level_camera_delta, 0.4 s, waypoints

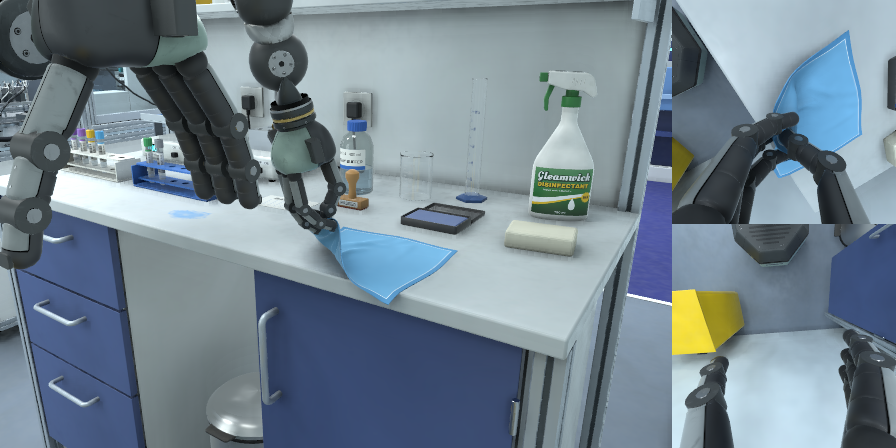R -123 95 333, 0 100 0, 57 0 82, 126, tips 0 -75 145, 23 74 147, 0 74 147, -23 74 147. L -22 245 777, 23 97 12, 86 -26 44, 0, tips 0 3 145, 23 7 144, 0 -12 149, -23 4 144. Camera 1176, 0 31 95, 100 0 0

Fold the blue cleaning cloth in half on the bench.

R500500500500500500500 L550520510491521521500t500488493i500500500m500515494r500500500
